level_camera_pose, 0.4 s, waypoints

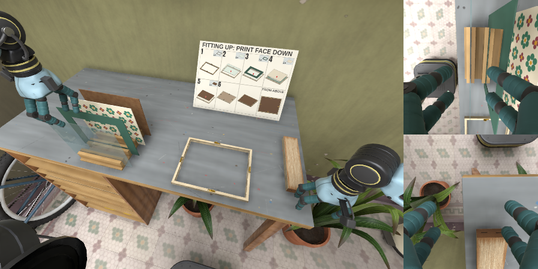R 336 518 181, 0 100 0, -97 0 25, 80, tips 19 -48 131, 19 48 131, -19 48 131, -19 -48 131. L -399 337 372, 0 100 0, 25 0 97, 40, tips 19 27 131, 19 -29 132, -19 -29 132, -19 28 131. Base. Head 14 49. Camera 1434, 0 75 66, 100 0 0
R584630295500600500403500525080t500500500i500500500m500500500r500500500 L400584343500600500525500597040t500500500i500500500m500500500r500500500 B500500500 E500500

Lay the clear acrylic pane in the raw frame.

L400586343500600500525500597029t500496500i500507500m500507500r500496500
